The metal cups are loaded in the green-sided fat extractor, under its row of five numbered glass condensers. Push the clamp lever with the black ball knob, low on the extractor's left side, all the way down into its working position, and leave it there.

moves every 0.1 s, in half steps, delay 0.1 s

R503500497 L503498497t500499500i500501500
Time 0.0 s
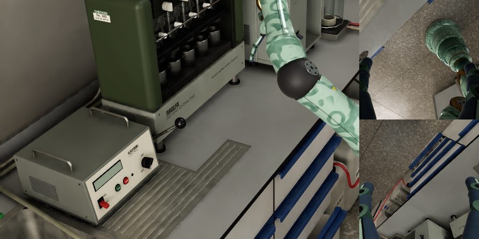C532 R610659606500600500402500479083t500451596i500549597e660641575 L538663584500600500598500521083t500550596i500451597e547650529

L488510502504496502500t500490500i500512500
L467528510510490505500t500488500e474530504
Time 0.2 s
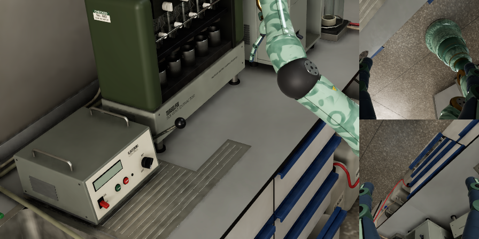C532 R610660606500600500402500479083t500451596i500549597e660641575 L537664584500600501598500522083t500547597i500453597e546650528

R503498497 L445546515512482508500t500489500i500511500e461550507
L427556520516478510500t500492499i500503499e460560505
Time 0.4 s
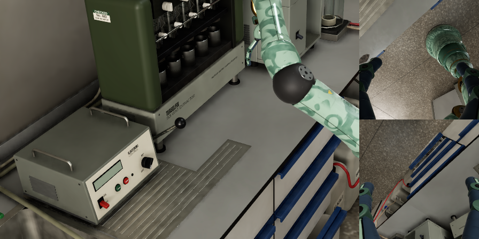C532 R610660606501600500402500479083t500450596i500549597e660640575 L531669586497600505596502528065t500538597i500462597e542656529

L419560522520476512500t500495500i500504500e463564505
L416560521520474512500t500500501i500509500e468562506
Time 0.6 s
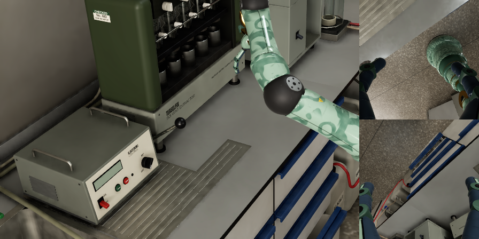C532 R610660606501600500402501479083t500450596i500549597e660641575 L524674588493599510594503534061t500535596i500463597e540659529

L416560521520474512500t500485500i500531495e474556506
L419562522520476512500t500500499i500501500e480550507
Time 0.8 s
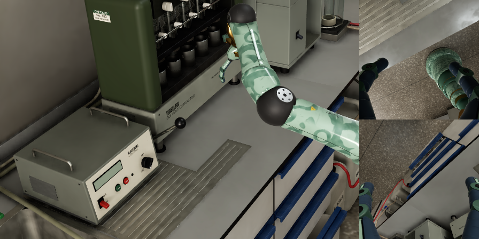C532 R610659606501600500402501479083t500450596i500549597e660641575 L512682592486597518589504546049t500533597i500473597e535669529

L419564522520476512500t500495499i500506499e485544504
L420566523520474512500t500507499i500485501
